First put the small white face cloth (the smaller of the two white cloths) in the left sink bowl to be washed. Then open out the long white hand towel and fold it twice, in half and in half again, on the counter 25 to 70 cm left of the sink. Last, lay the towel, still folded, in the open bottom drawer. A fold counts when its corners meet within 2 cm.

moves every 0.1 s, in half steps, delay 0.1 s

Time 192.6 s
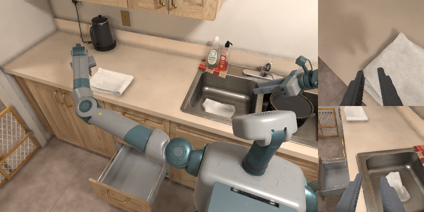C546 R603658427444564552568500573036e713622346 L387709525481586547587492549028e423673414

L489508501509456484500e508492506
L489508501509454484500
L487508500508454486500
L487508500508454486500
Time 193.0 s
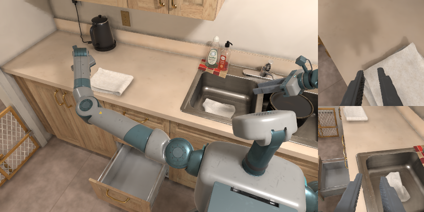C546 R603658427444564552568500573036e713622346 L385711525477586546571483568028e424672414

L487508500508454486500
L489510501507456485500
L488510499507456485500
L488510499508456486500
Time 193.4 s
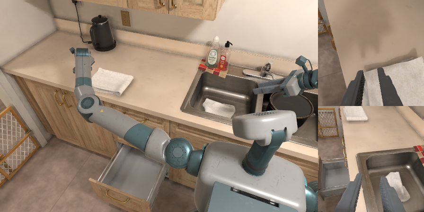C546 R603658427444564552568500573036e713622346 L383713526473586543551475582028e425671417

L490514500507460488500
L493520500506468489500
L497530500503480492500
L500536500
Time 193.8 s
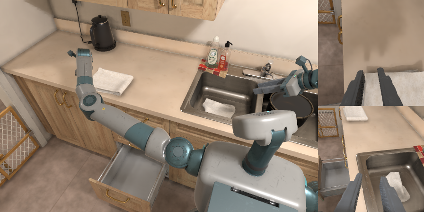C546 R603658427444564552568500573036e713622346 L381716526470586540533470590028e426671419

L500536500
L503530500
L503518502
L505508506
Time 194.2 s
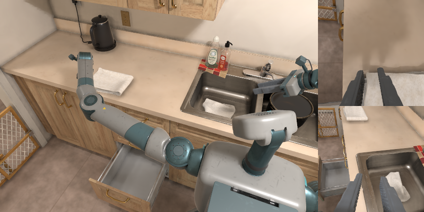C546 R603658427444564552568500573036e713622346 L381722527470587540531469590028e426673419

hold
hold
hold
L502496497
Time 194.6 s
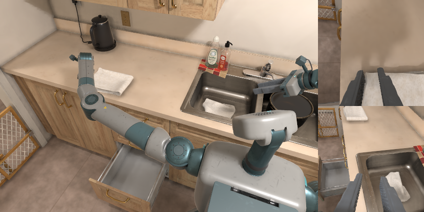C546 R603658427444564552568500573036e713622346 L382723528470587540531469590028e427672420

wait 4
L505498496502500501472
L508500496
L509500494
L506500495
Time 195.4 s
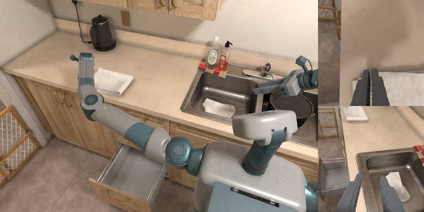C546 R603658427444564552568500573036e713622346 L383723528470586540531469590002e426673419

hold
hold
hold
L502482494493500502500
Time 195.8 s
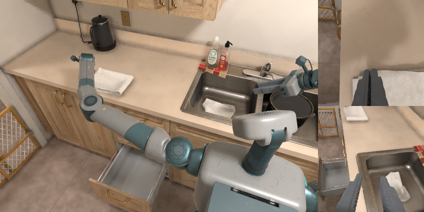C546 R603658427444564552568500573036e713622346 L383723528470586541531469590002e426673418

L506468489485500506500
L508456486480500507500e531464541
L511456483477498510500
L510470477478498509500
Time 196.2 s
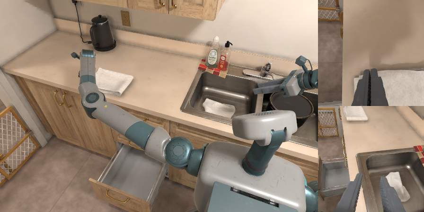C546 R603658427444564552568500573036e713622346 L384718526467588533532477592002e429669422

L509490472480498510500
L505516474485500506500
L505530481
L501528488
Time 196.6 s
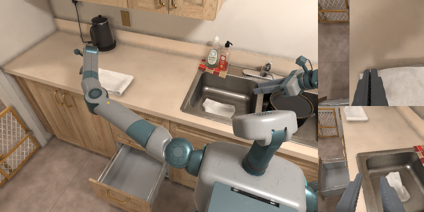C546 R603658427444564552568500573036e713622346 L385719523463590525532487594002e430668424

hold
hold
hold
hold
hold
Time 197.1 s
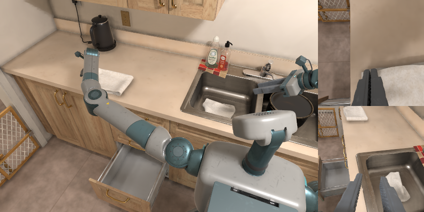C546 R603658427444564552568500573036e713622346 L385722523463590525532487594002e430669423

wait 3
L501492496500500500532
L501488496
L501482496
L502480494500502500500
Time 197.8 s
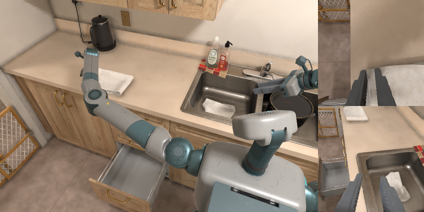C546 R603658427444564552568500573036e713622346 L385721522463590525532488594034e430669423

L504478495499506502500
L504476495498512503500
L505472496495518504500
L506466495494526505500
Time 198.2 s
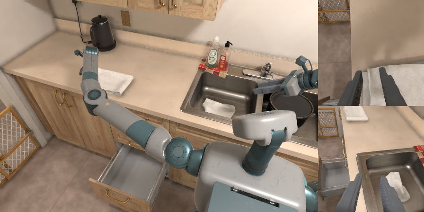C546 R603658427444564552568500573036e713622346 L385718522464590525536489593034e430668423

L509460494491534506500
L509458494491540508500
L511464496491544508500
L510472497494546508500
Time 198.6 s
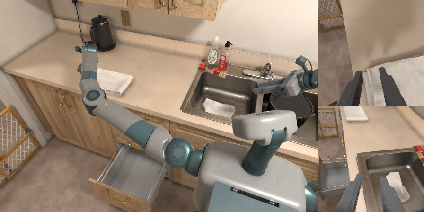C546 R603658427444564552568500573036e713622346 L386713522465590527552494585034e429668421

L511480499496546509500
L508484499497546508500
L511484499497546508500
L511484499497548508500
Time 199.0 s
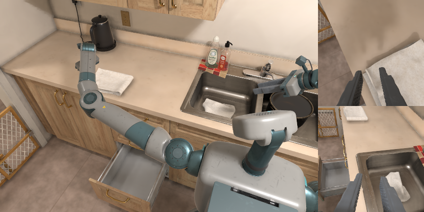C546 R603658427444564552568500573036e713622346 L387710522469589533572499570034e426669418

L511486499497548508500
L511486499497548508500
L511486499497546508500
L511486499497548508500
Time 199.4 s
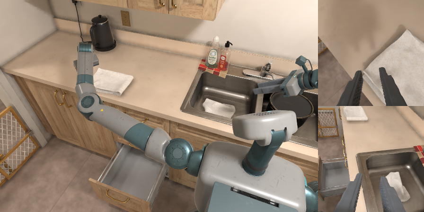C546 R603658427444564552568500573036e713622346 L389708522475589539587504549034e425670416

L511486499497548508500
L511486499498548509500
L512486497498546509500
L512486497498546509500
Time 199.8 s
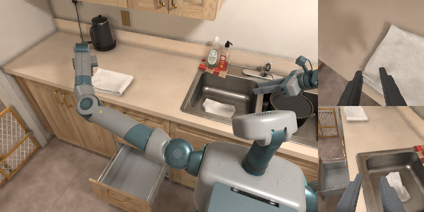C546 R603658427444564552568500573036e713622346 L391706522482589543597508524034e424671415

L512486497497546508500
L512486497497548508500
L512486497497548508500
L512486497497546508500
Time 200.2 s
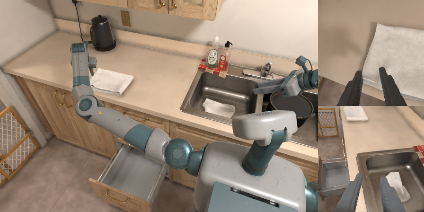C546 R603658427444564552568500573036e713622346 L392705522489589545599513499034e424671415

L508490496498532506500
hold
hold
hold
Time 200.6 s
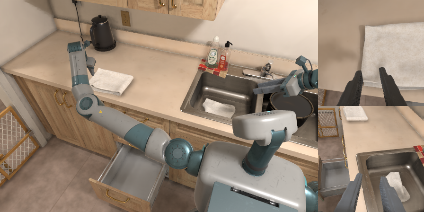C546 R603658427444564552568500573036e713622346 L393704522494589545597515482034e425670416

hold
hold
L511520526502502494520e516482525
L519546555504504488500
L523568575505506484500
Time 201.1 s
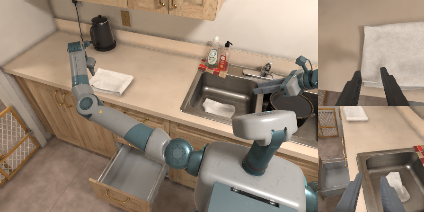C546 R603658426444564552568500573036e713622346 L394705524496589545597514481054e426668418

L523576578505506484500
L518576562
L512570540
L505558519
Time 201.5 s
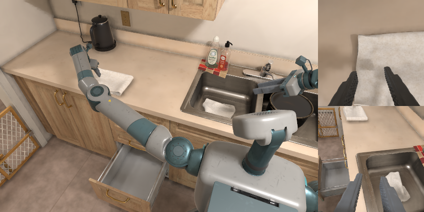C546 R603658427444564552568500573036e713622346 L397717536505588547597507478054e436668430

L502546507
L503534500
L504524498501500498500
L502514497
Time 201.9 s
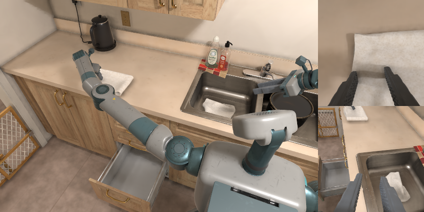C546 R603658426444564552568500573036e713622346 L398725538505588547597506478054e436670431

hold
hold
hold
L501504498499500502460
